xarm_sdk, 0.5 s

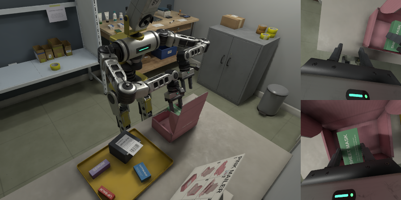R 433 -33 964, 37 -4 -93, -9 -100 1, 57. L 373 142 1002, 38 -4 -93, -9 -100 0, 50. Base. Camera 884 -741 1684, -54 57 -62, 70 71 4
right.set_servo_cartesian([433.1, -32.8, 964.4, 179.5, -21.9, -5.2])
right.set_gripper_position(440)
left.set_servo_cartesian([372.8, 142.4, 1002.3, 179.8, -22.2, -5.3])
left.set_gripper_position(387)
base.move(0.0, 0.0, 0.0)

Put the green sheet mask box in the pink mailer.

right.set_servo_cartesian([440.7, -20.6, 964.0, 179.8, -22.1, -5.1])
right.set_gripper_position(364)
left.set_servo_cartesian([372.7, 142.1, 1002.4, 179.7, -22.2, -5.2])
base.move(-0.1, 0.0, 0.0)
